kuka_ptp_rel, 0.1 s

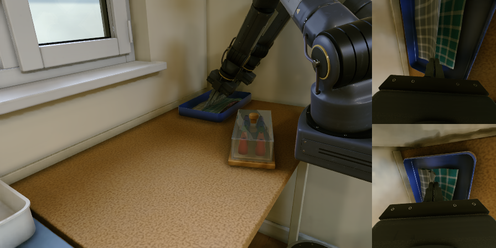R joints -1 52 -15 92 23 4 49, 623 -244 64, 52 7 -85, -84 -11 -52, 2. L joints -43 72 -23 80 -42 22 -12, 595 -48 64, 52 7 -85, -85 -10 -52, 2. Torso joints 566. Base. Camera -67 803 397, 64 -67 -37, -73 -68 -4

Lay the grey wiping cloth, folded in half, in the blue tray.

R: PTP_REL {A1 0.29, A2 -0.11, A3 0.16, A4 0.95, A5 -0.27, A6 -0.59, A7 -0.38}
R: GRIP(1.3)
L: PTP_REL {A1 -1.00, A2 0.43, A3 -0.84, A4 1.09, A5 -0.06, A6 -1.06, A7 1.25}
L: GRIP(2.5)
